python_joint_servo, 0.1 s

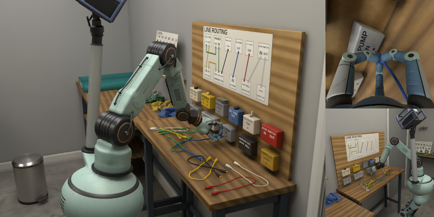R joints -29 34 116 -125 38 -27, 558 194 46, 78 -10 -62, -61 7 -79, 8, tips 0 -10 131, 12 5 131, -11 5 132. Torso joints 280. Base. Camera -278 -1259 714, 32 90 -29, 94 -35 -2
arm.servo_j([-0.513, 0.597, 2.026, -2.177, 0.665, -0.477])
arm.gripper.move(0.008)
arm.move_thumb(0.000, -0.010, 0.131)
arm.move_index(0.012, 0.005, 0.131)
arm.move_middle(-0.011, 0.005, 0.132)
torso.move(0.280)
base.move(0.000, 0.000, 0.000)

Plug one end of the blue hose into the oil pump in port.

arm.servo_j([-0.505, 0.599, 2.011, -2.175, 0.653, -0.489])
arm.gripper.move(0.000)
arm.move_index(-0.001, 0.002, 0.121)
arm.move_middle(0.003, 0.003, 0.122)
